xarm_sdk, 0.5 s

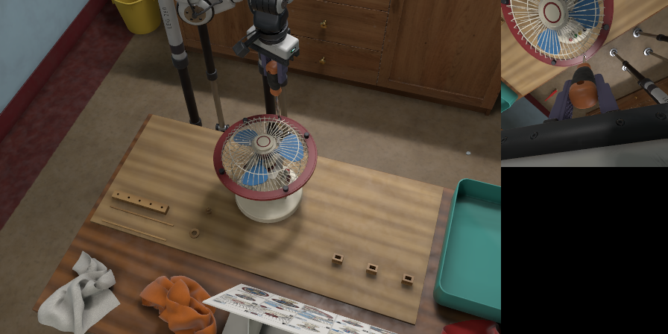R 551 278 377, -1 0 -100, -48 -88 0, 31. Base. Camera 1413 462 1297, -54 -17 -83, -19 98 -8
arm.set_servo_cartesian([550.9, 278.3, 377.0, 180.0, 0.5, -28.9])
arm.set_gripper_position(239)
base.move(0.0, 0.0, 0.0)

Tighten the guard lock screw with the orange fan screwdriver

arm.set_servo_cartesian([551.7, 285.6, 377.3, 180.0, 0.4, 35.7])
arm.set_gripper_position(0)
base.move(-0.1, 0.0, 0.0)
